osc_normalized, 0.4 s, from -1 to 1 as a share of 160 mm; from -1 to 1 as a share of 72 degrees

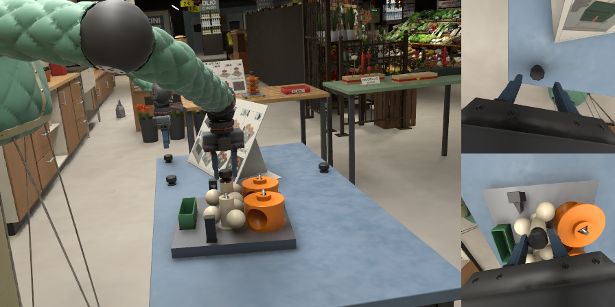R 676 56 955, 0 0 -100, 96 29 0, 40. L 348 628 903, 0 -1 -100, 20 -98 0, 62. Base. Camera 870 -1137 1354, -14 95 -27, 99 12 -8

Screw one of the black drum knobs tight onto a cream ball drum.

[0.003, -0.002, -0.004, -0.002, 0.004, 0.021, 0.17, 0.002, 0.000, -0.001, 0.000, 0.000, 0.000, -0.13, 0.000, 0.000, 0.000]
